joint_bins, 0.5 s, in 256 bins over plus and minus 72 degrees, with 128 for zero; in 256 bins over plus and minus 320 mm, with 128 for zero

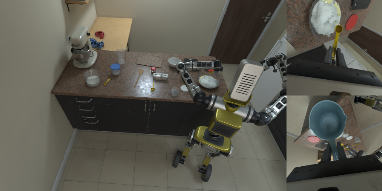R joints 113 32 -81 60 -54 95 -47, 522 -124 324, 2 57 -82, -100 4 0, 19. L joints 115 52 -85 124 82 -80 -9, 451 145 253, 64 -17 -75, 77 17 62, 13. Torso joints 400. Base. Camera -918 291 1213, 61 26 -74, 43 -90 3

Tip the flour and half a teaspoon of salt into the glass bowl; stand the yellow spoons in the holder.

128 128 128 128 128 128 128 1 146 125 139 127 151 112 132 1 129 128 128 128
